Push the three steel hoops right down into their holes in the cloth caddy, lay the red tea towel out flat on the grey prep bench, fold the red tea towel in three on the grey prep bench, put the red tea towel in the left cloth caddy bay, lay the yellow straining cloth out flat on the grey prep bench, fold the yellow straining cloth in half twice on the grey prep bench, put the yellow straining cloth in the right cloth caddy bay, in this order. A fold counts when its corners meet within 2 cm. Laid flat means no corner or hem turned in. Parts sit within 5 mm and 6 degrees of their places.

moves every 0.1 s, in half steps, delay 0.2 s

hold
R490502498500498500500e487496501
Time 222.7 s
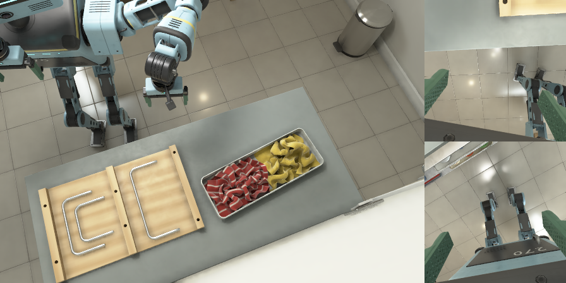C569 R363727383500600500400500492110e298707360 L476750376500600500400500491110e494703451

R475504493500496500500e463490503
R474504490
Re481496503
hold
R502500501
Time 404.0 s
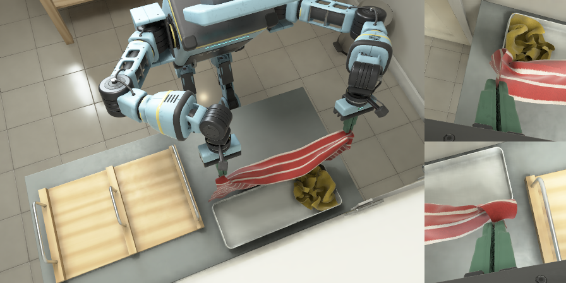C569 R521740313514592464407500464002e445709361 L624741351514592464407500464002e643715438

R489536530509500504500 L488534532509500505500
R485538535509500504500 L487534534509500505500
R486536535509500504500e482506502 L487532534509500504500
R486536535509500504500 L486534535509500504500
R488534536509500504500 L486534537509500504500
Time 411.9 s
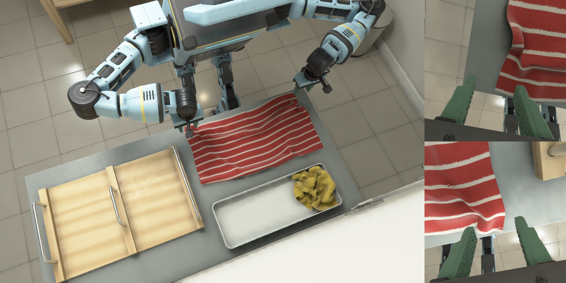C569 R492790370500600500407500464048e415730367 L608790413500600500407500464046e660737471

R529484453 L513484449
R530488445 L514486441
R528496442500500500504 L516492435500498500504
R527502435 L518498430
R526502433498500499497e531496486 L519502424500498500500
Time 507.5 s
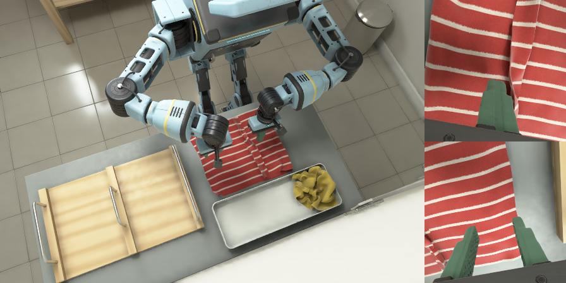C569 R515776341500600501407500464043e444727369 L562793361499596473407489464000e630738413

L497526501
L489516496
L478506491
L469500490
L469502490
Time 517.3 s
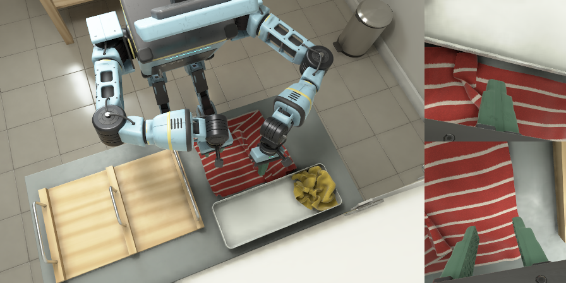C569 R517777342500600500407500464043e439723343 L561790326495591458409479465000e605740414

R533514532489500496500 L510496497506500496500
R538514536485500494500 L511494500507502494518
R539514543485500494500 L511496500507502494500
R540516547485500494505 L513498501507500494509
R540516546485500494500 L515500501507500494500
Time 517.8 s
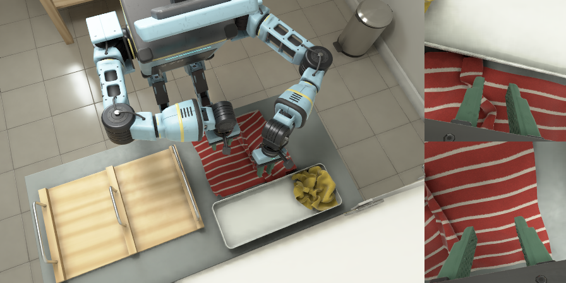C569 R523780349503600491407500464048e446722345 L563789326498592462408484464028e604739413

R538516545485500494506 L513500499507500494505
R534516539487500495500 L513502499508500495500
R530518533489498496507 L511504498508502495505
R526520527489500496500 L511506498507500494500
R526520523489500496500 L510506497507500494504
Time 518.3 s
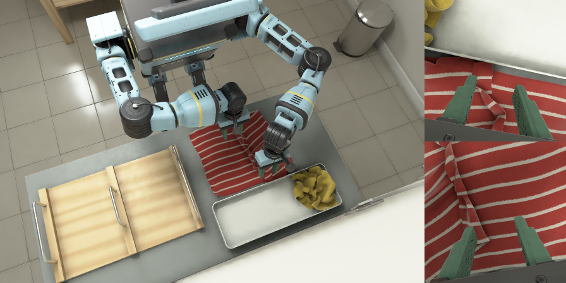C569 R535785363509597476407500465048e458722349 L567789326504595469407492464045e602737411

R524518520490500494500 L509506499507500494500
R521516519490500494500 L506506500507500494500
R515514517 L506506500
R510510512498500499504 L504506500
L504504500
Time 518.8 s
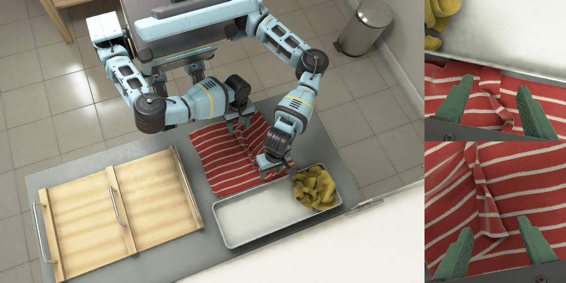C569 R542790369513593466407500464055e467723354 L570790325509597475407499464054e599737408

hold
hold
hold
hold
R500500500500500500503
hold
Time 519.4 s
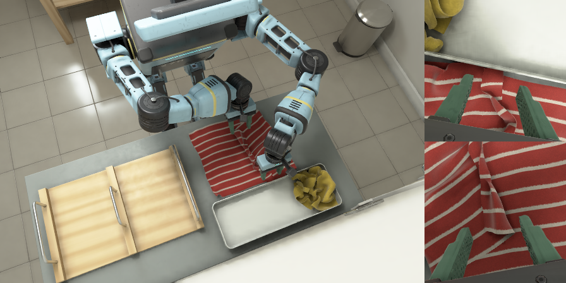C569 R543791370513593465407500465059e469723355 L570791325509597476407500464054e599737408

R500500500500500500494
hold
R500502500 L500502500500500500492
R497514501e502496501 L501514498
R496526500 L503526497e499508497
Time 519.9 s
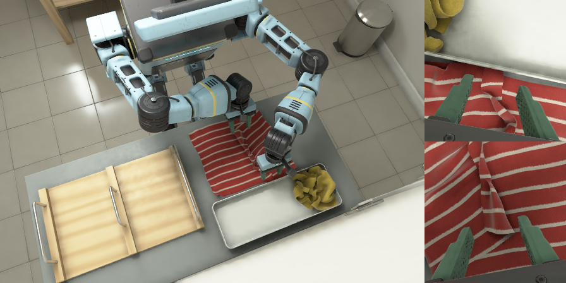C569 R543791370513593465407500465056e469723355 L570791325509597476407500464054e599737408

R494528500 L503530497
R496524500 L501524496
R497524501 L500526500
R502518501500500500503 L500516500
R503514499 L500510500500500500503
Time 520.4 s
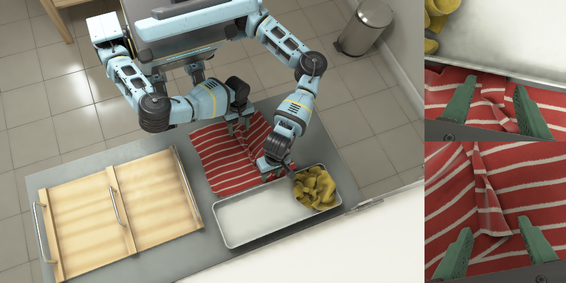C569 R542797370513593465406500465056e469725355 L571797325509597476407500464046e599740408

R503512499500500500495 L500506500
L500504500500500500495
hold
hold
R500500500500500500482 L500498500500500500486
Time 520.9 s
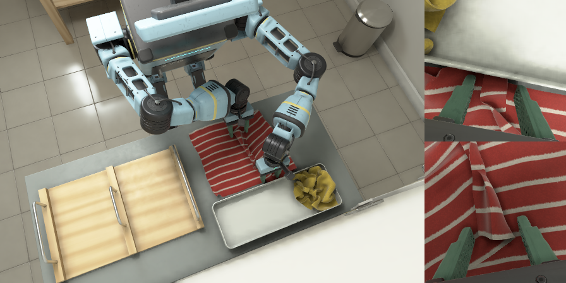C569 R542800370513593465407500465054e470727355 L571800325509597476407500464043e599741408

hold
L500500500
hold
R500500500500500500490 L500500500500500500484
R500500500500500500490
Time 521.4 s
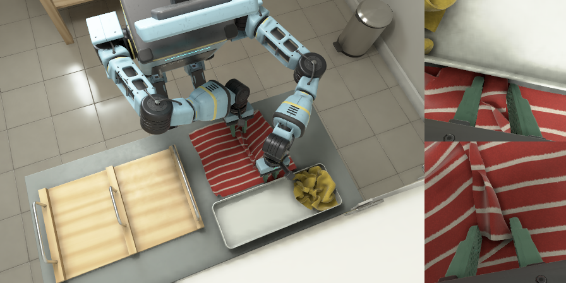C569 R542800370513593465406500465036e470727355 L571800325509597476407500464030e599741408

R500500500500500500490
hold
hold
hold
R500500500500500500492 L500500500500500500486
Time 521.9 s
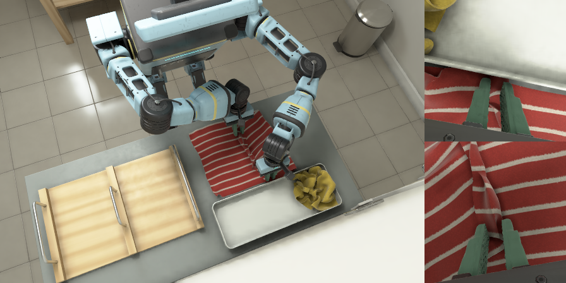C569 R542800370513593465406500465016e470727355 L571800325509597476407500464014e599741408

R500500500500500500492
R500500500500500500495
hold
hold
hold
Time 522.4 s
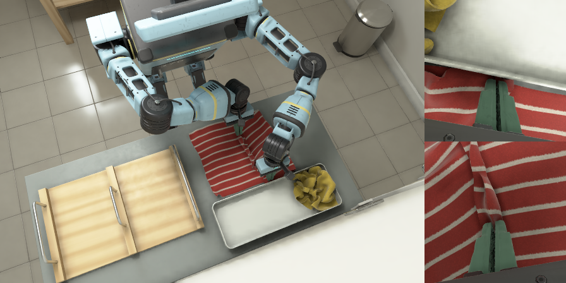C569 R542800370513593465406500465003e470727355 L571800325509597476407500464001e599741408

hold
hold
hold
hold
hold
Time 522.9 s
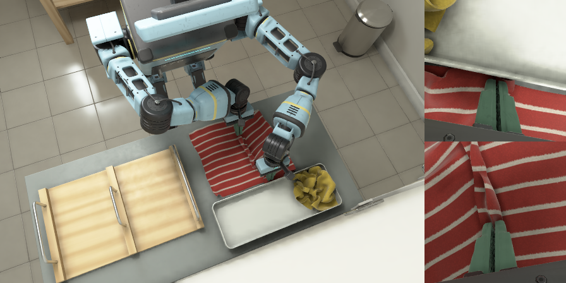C569 R542800370513593465406500465003e470727355 L571800325509597476407500464001e599741408

hold
hold
Re499510497
Re495530492
Re494546489
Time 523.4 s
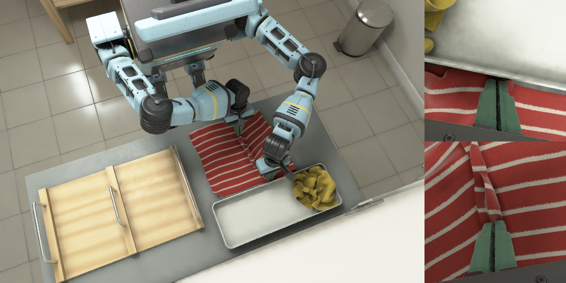C569 R542800370513593465406500465003e470727355 L571800325509597476407500464001e599741408

Re493552491
Re494554493
R500498500e495544496 L500498500
R501494503 L501496503
R502484507 L501484503
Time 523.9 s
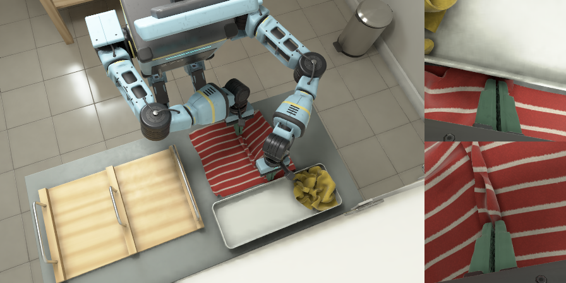C569 R542800370513593465407500464003e468738353 L571799325509597476407500464001e599740408

R501480509 L500478504
R503476510502500501500 L503474503
R506470513 L507472503
R507468520504500501500 L509470504
R509468527 L508468507498500499500
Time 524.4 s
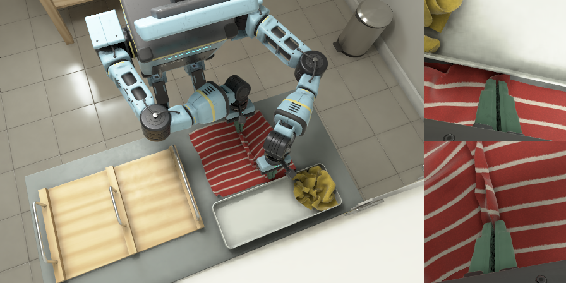C569 R543797372513593465407500465003e469739353 L571796325509597476407500464001e599739408

R514468531504498501500 L508466507
R515468534504500501500 L510468508498500499500
R516470532506500502500 L510474508496500499500
R516476530 L509478510
R513482527504500501500 L507482509498500499500
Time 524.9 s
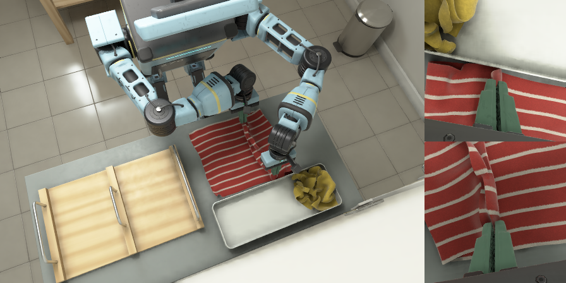C569 R546787379512594469407500464003e473734356 L574787327510596474407500464001e602735411

R511486517 L507486505
R509490510 L504490501
hold
hold
R500500500 L500500500
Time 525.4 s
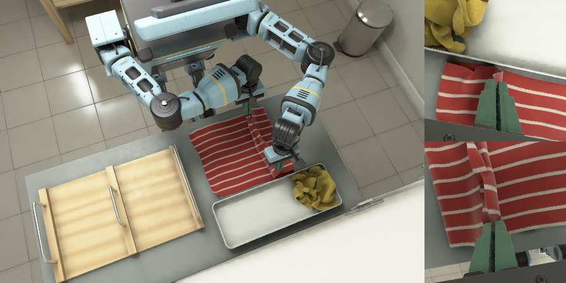C569 R549782385511595471407500464003e478732360 L576782329510596473407500464001e604733413

hold
hold
hold
hold
hold
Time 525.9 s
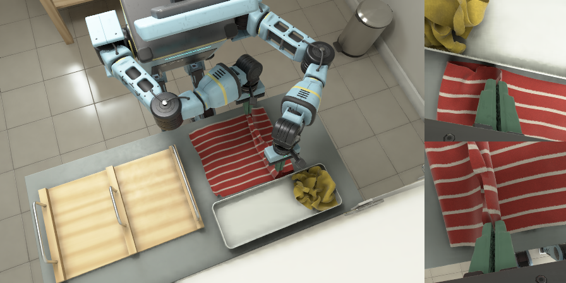C569 R549782385511595471407500464003e478732360 L576782329510596473407500464001e604733413

hold
hold
hold
hold
hold
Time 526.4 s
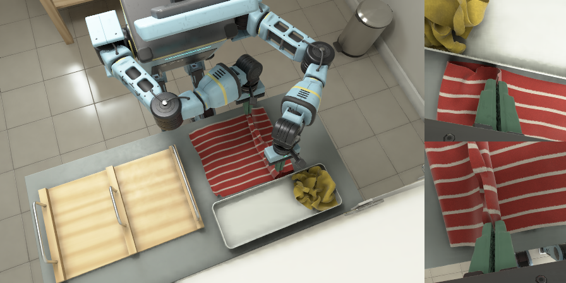C569 R549782385511595471407500464003e478732360 L576782329510596473407500464001e604733413

hold
hold
hold
hold
hold
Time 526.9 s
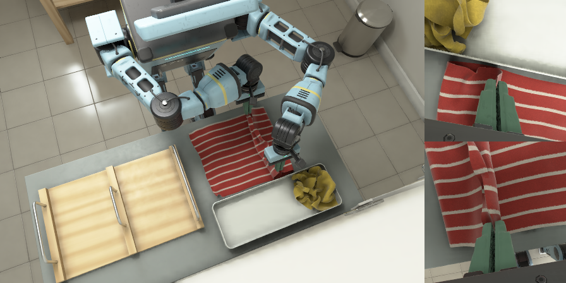C569 R549782385511595471407500464003e478732360 L576782329510596473407500464001e604733413

hold
hold
hold
hold
hold
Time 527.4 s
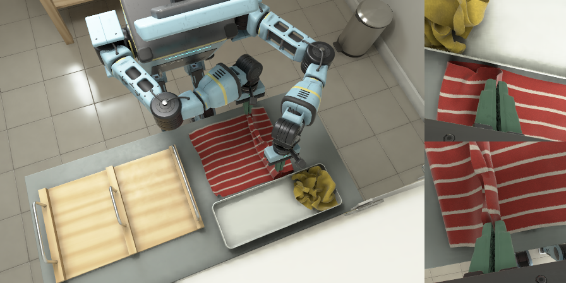C569 R549782385511595471407500464003e478732360 L576782329510596473407500464001e604733413

hold
hold
hold
hold
hold
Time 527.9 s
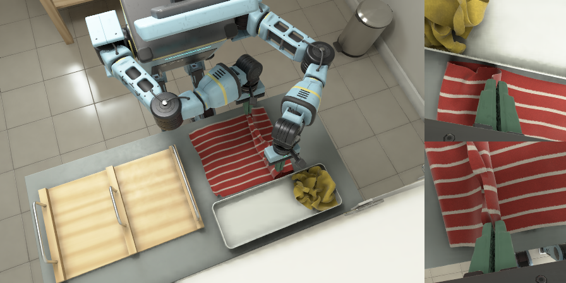C569 R549782385511595471407500464003e478732360 L576782329510596473407500464001e604733413

hold
hold
hold
hold
hold
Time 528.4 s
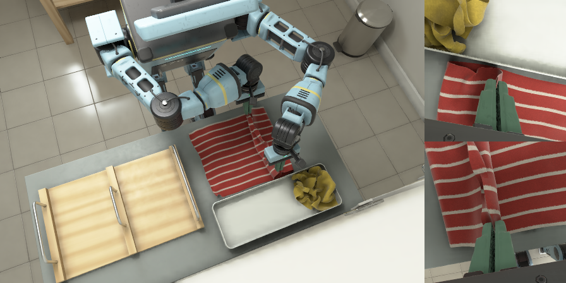C569 R549782385511595471407500464003e478732360 L576782329510596473407500464001e604733413

hold
hold
hold
hold
hold
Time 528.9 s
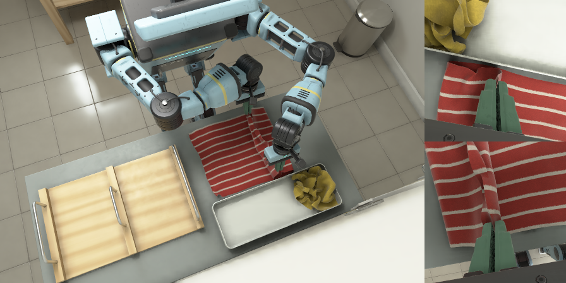C569 R549782385511595471407500464003e478732360 L576782329510596473407500464001e604733413

hold
hold
hold
hold
hold
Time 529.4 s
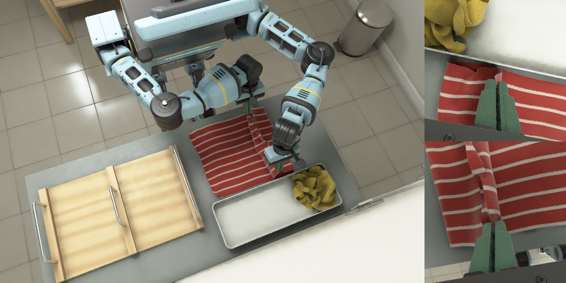C569 R549782385511595471407500464003e478732360 L576782329510596473407500464001e604733413

hold
hold
hold
hold
hold
hold
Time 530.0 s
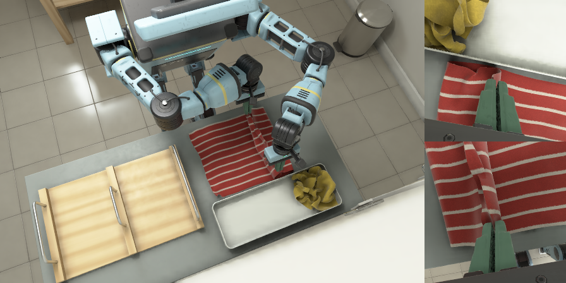C569 R549782385511595471407500464003e478732360 L576782329510596473407500464001e604733413

hold
hold
hold
hold
hold
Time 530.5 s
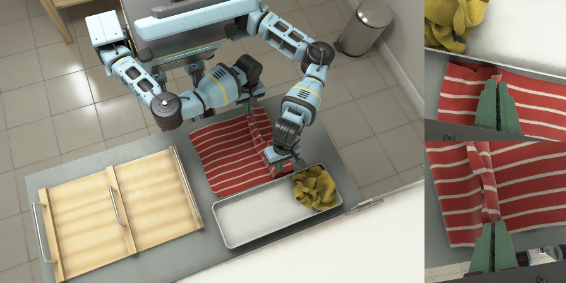C569 R549782385511595471407500464003e478732360 L576782329510596473407500464001e604733413

hold
hold
hold
hold
hold
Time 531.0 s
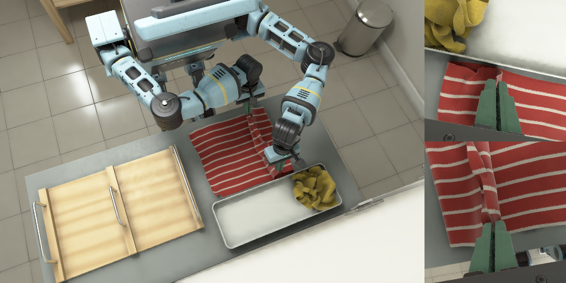C569 R549782385511595471407500464003e478732360 L576782329510596473407500464001e604733413

hold
hold
hold
hold
hold
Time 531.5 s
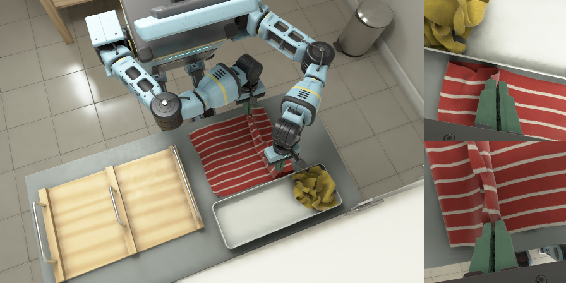C569 R549782385511595471407500464003e478732360 L576782329510596473407500464001e604733413

hold
hold
hold
hold
hold
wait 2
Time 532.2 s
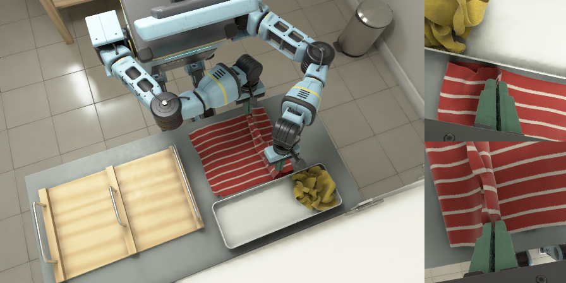C569 R549782385511595471407500464003e478732360 L576782329510596473407500464001e604733413

hold
hold
hold
hold
hold
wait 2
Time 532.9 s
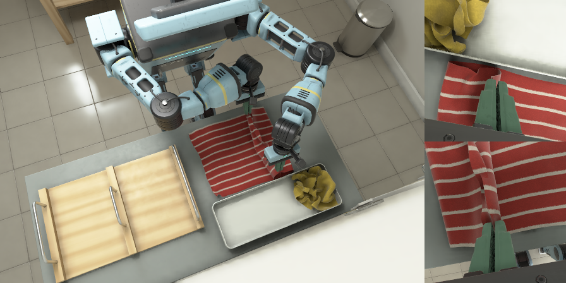C569 R549782385511595471407500464003e478732360 L576782329510596473407500464001e604733413

hold
R496488500504500500500 L498488499
R493476502506500500500 L494472498498500499500
R490468503511500500500 L491458495e493474495
R492464505515498501500e485482490 L490450494496500499500
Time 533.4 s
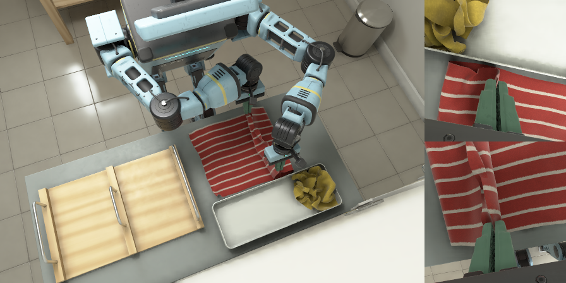C569 R549780385511596473407501464003e477732360 L576780329510596473407500464001e604733413

R490456505519498501500e480466490 L487440495
R489446506521500502500 L482430495496500499500
R484442507523500500500 L481432493496500499500
R483440506522498500500 L485434490497500497500
R481440504515500501500e483474494 L485432490496500499500
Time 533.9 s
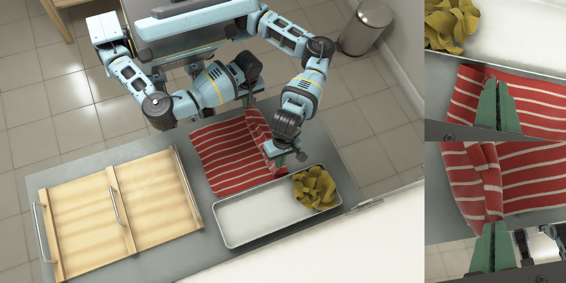C569 R546770387511599487407505464003e473726357 L572766327511595470407500464001e601725412

R481442504510500502500 L484436492496500499500
R485442501506500500500e482454502 L486440497496500499500
R488442498506498500500 L485442499496500499500
R488446498506498502500e484456507 L485446494496500499500
R486452497506500502500e483456506 L484452492
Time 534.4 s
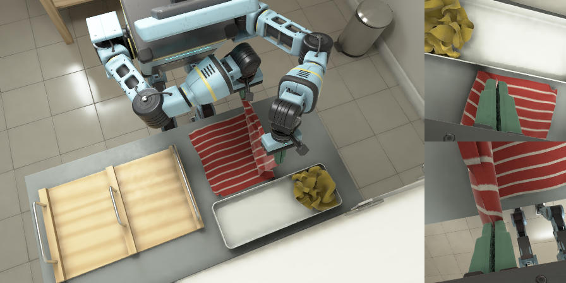C569 R541752388511599500407510465003e468719356 L568747325513593466407500464001e596717410

R483448494504500501500 L479446492496500499500
R479448492501500503500 L475446493494500498500
R478462491500500506500e482466508 L475466493497500497500
R478466491498500506500e477456510 L476466491496500499500
R476478491499500504500 L475478488496500499500
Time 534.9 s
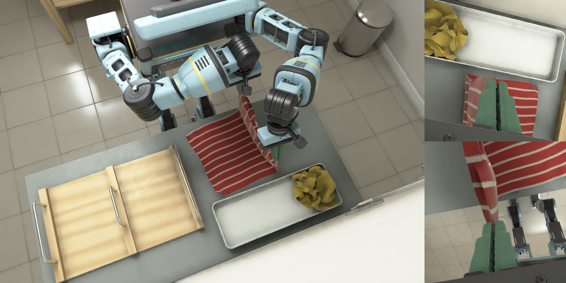C569 R537738386508600504407509464002e464709357 L562733324514592463407500464001e590710408

R476488491499500504500 L473488487
R473500487499500504500 L471502487
R471506487498500506500e472486494 L471508487
R466512487496500505500e463478496 L466514487502500501500
R464516488495500502500 L465516486e472500485
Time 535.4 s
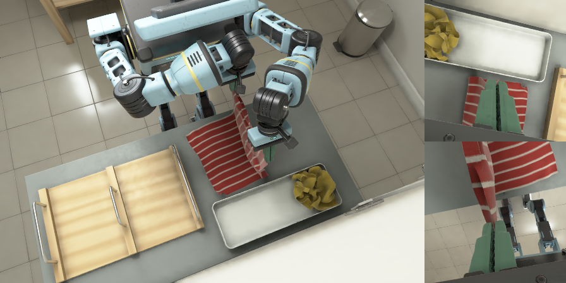C569 R530735383504600502407505464002e459703357 L555730320515591462407500464001e583707404

R459522489496500500500 L463520486502500501500
R456524485496500500500 L463520486502500501500
R457528483495500502500 L462526483504500501500
R460530482495500502500e462506483 L460528482504500501500
R461534485496500500500 L461532485
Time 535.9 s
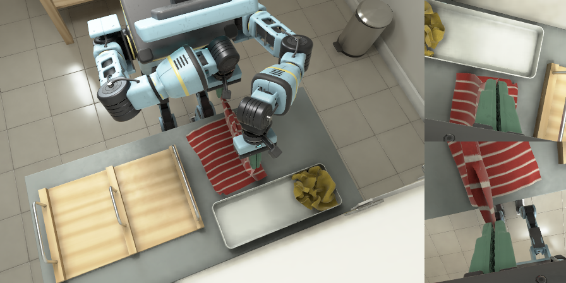C569 R520739380503600498407502464002e449701354 L546734317514592463407500464001e576708400

R462538487 L464532488
R464538488498500499500 L466538489502500501500
R467534485 L465538486
R465536484498500499500 L463540484502500501500
R462540483 L462542483
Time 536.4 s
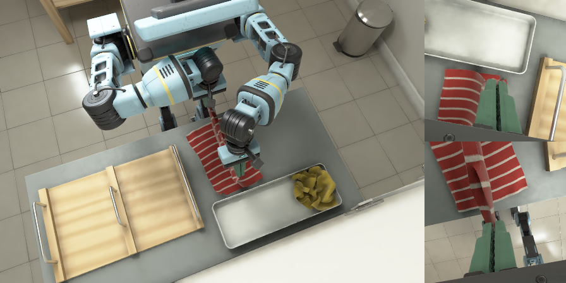C569 R509750376503600494407500464002e438705349 L535744313513593466407500464001e568712395

R462540483496500499500 L462538483502500501500
R465538486 L463536484
R470534489497500501500e468512494 L468530488501500503500
R476530491497500501500 L473528492
R481520493498500499500 L481522495e484504496
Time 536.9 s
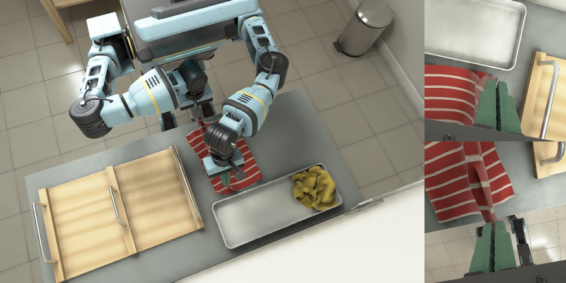C569 R500759372504600492407500464002e428712345 L525754308513594467407500464001e559717390

R484514496 L487516495
R490508498
L497504501
L500500500
hold
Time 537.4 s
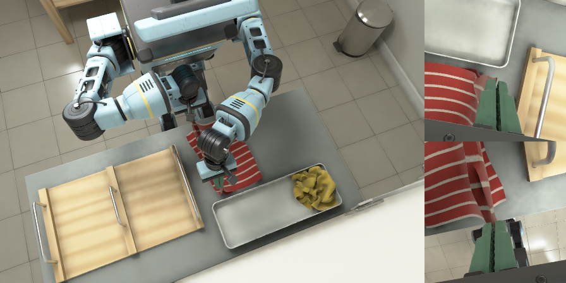C569 R494765370504599490407500464002e422714344 L520759307512594468407500464001e555720389

hold
hold
hold
hold
hold
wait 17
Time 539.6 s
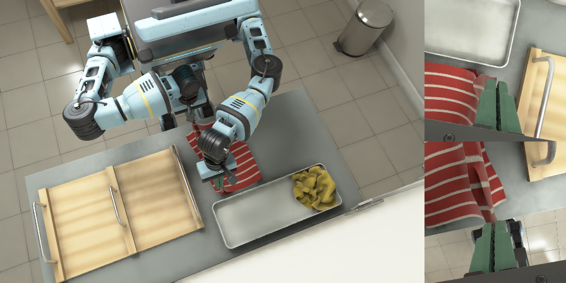C569 R495765370504599490407500464002e422714344 L520759307512594468407500464001e555720389

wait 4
R509490504 L509490504
R519478507 L519480507
R528472511502500501500 L528470511
R534468513 L532464512
R537460514502500501500 L535458514499500497500
